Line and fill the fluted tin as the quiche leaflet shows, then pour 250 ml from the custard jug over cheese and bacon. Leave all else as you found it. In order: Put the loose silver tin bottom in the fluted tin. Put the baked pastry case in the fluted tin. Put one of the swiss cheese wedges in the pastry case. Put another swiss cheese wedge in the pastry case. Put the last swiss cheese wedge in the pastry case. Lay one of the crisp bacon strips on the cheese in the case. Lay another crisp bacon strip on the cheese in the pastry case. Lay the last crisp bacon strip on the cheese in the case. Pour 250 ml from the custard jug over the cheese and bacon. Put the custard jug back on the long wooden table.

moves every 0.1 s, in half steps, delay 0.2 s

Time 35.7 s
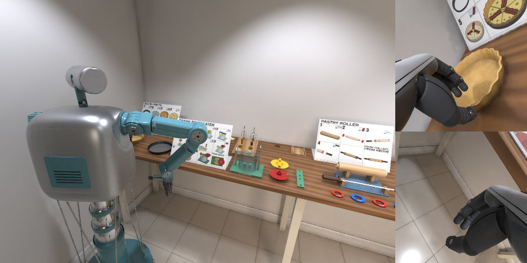C522 R454697487499598482505518598024t515527625i521567626m504567625e501591467 L362665613492596526528527408030t515476624i521431625m504431626e310602546

L499518506
L500506502
hold
hold
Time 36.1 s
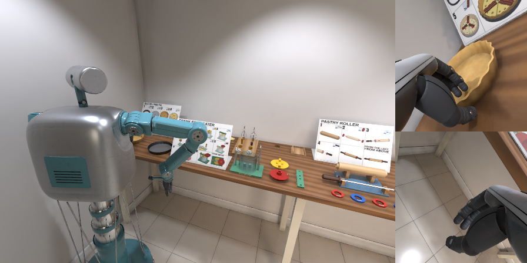C522 R454697487499598483505518598024t515527625i521567626m504567625e501591467 L362672615492596526528527408030t515476624i521431625m504431626e313606545

Lt500499500i500501500m500504499
Lt500496500i500504500m500506499
hold
Lm500505500
Lt500497500i500504500m500504500
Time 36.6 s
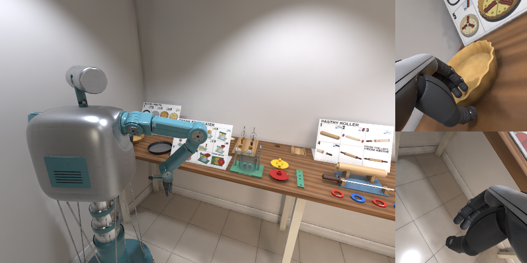C522 R454697487499598483505518598024t515527625i521567626m504567625e501591467 L362672615492596526528527408029t515475624i521431625m504433625e313606545

Lm500504500
Lt500497500i500504500m500505500
Lt500497500i500504500m500504500
Lt500497500i500504500m500504500
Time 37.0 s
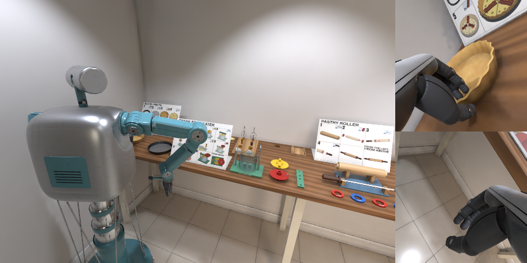C522 R454697487499598483505518598024t515527625i521567626m504567625e501591467 L362672615492596526528527408018t515471624i521436625m504439625e313606545

Lt500497500i500504500m500499500
Lt500497501i500504501m500499500
Lt499497501i500504501
Lt499496500i500505500
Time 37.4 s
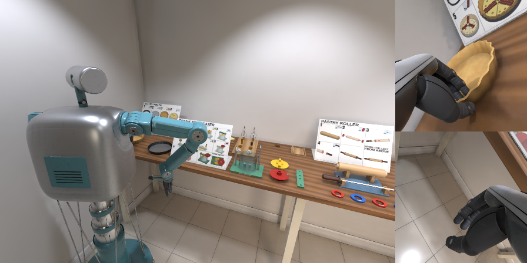C522 R454697487499598482505518598024t515527625i521567626m504567625e501591467 L362671615492596526528527408011t516468624i521441625m504442626e313606545

Lt500494500i500502499
Lt500494500i500501499
Lt500495500
Lt500495498i500506498m500502499
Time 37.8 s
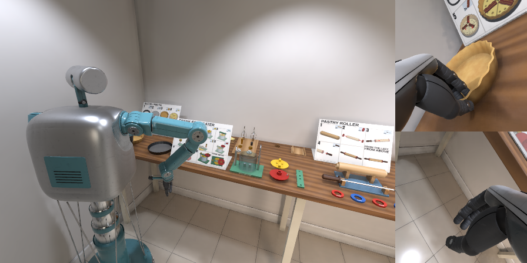C522 R454697487499598482505518598024t515527625i521567626m504567625e501591467 L362671615492596526528527408006t515464625i521444626m504441625e313606545

Lt501487495i499513496m500505498
Lt503478490i498518493m500508497
Lt503476489i498519492m500508497
L500500500t503475489i499519492
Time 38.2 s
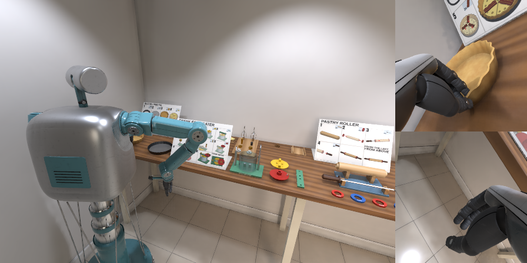C522 R454697487499598482505518598024t515527625i521567626m504567625e501591467 L362672615492596526528527408002t515461624i521445626m504443625e313606545

hold
hold
hold
hold
hold
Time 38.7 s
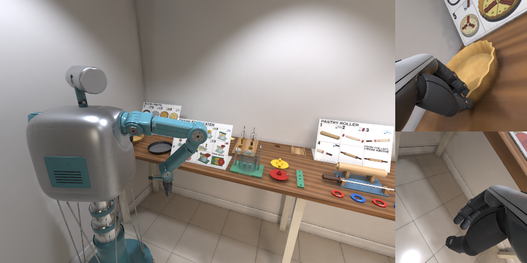C522 R454697487499598483505518598024t515527625i521567626m504567625e501591467 L362672615492596526528528408000t515461624i521446626m504445624e313606545

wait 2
L500498500502500500500
L500486500508500503500e499490504
L500472500515500506500e497486506
L500454500523500507500e495484507
L500444500529500508500e493484507
L500434500531500509500e495480507
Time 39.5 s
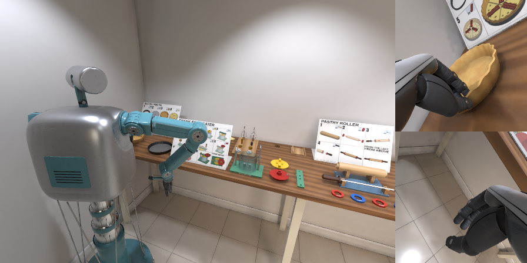C522 R454697487499598482505518598024t515527625i521567626m504567625e501591467 L362670615491595530527532409000t515461624i521446626m504445625e313604545

L500434498527500508500e497478508
L500444500521500505500t504477490i498520491m501510495
L500464500516500504500
L500482500
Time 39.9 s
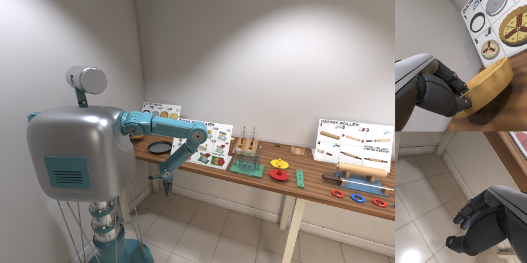C522 R454697487499598482505518598024t515527625i521567626m504567625e501591467 L361655616485585550525553419001t514459624i522445626m504442626e311600547

hold
hold
L500498500502498500500
hold
